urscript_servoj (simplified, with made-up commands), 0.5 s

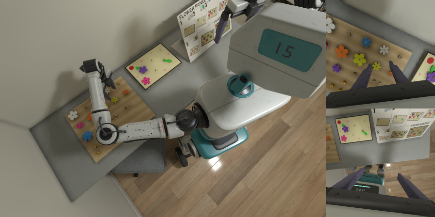R joints 140 25 -81 90 140 -115 81, 290 -93 373, 0 0 -100, 0 -100 0, 128. L joints 86 77 -75 89 -91 101 -121, 433 497 68, 0 -1 -100, 74 -68 1, 63. Torso joints 384. Base. Camera -86 390 930, 33 -13 -94, -43 -90 -2
right: servoj([2.4431, 0.4342, -1.4145, 1.5708, 2.4425, -2.0016, 1.4073])
right: rq_move(0)
left: servoj([1.5087, 1.3419, -1.3150, 1.5495, -1.5833, 1.7597, -2.1098])
left: rq_move(129)
set_torso([0.384])
set_base([0.000, 0.000, 0.0000])

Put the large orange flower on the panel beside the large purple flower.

left: servoj([1.4830, 1.4845, -1.2876, 1.3729, -1.6189, 1.7598, -2.3842])
set_base([0.000, 0.000, -0.0001])
